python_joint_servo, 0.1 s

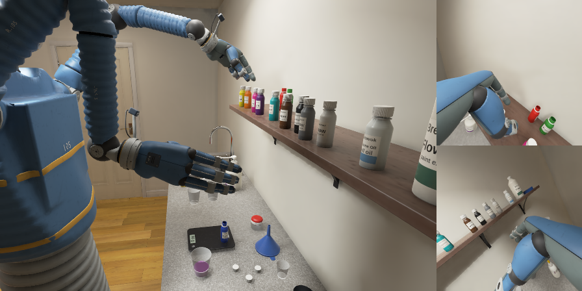R joints 140 -1 7 144 17 79 69, 650 -243 515, 81 43 -41, 50 -86 9, 154, tips 26 -17 196, 37 167 199, 7 168 200, -22 168 194. L joints 149 17 33 86 98 45 -51, 888 205 773, 54 -39 -74, -57 -82 2, 32, tips 26 -35 198, 27 -115 200, 11 -70 119, -18 -64 107. Torso joints 604. Camera 553 -909 781, 16 94 -29, 99 -17 0
right.servo_j([2.442, -0.023, 0.127, 2.514, 0.305, 1.386, 1.199])
right.gripper.move(0.154)
right.move_thumb(0.026, -0.017, 0.196)
right.move_index(0.037, 0.167, 0.199)
right.move_middle(0.007, 0.168, 0.200)
right.move_ring(-0.022, 0.168, 0.194)
left.servo_j([2.597, 0.290, 0.569, 1.504, 1.711, 0.786, -0.890])
left.gripper.move(0.032)
left.move_thumb(0.026, -0.035, 0.198)
left.move_index(0.027, -0.115, 0.200)
left.move_middle(0.011, -0.070, 0.119)
left.move_ring(-0.018, -0.064, 0.107)
torso.move(0.604)

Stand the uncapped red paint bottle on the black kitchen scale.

right.servo_j([2.445, -0.022, 0.125, 2.519, 0.301, 1.390, 1.201])
left.servo_j([2.451, 0.202, 0.582, 1.299, 1.700, 0.768, -0.883])
left.gripper.move(0.031)
left.move_ring(-0.018, -0.064, 0.106)
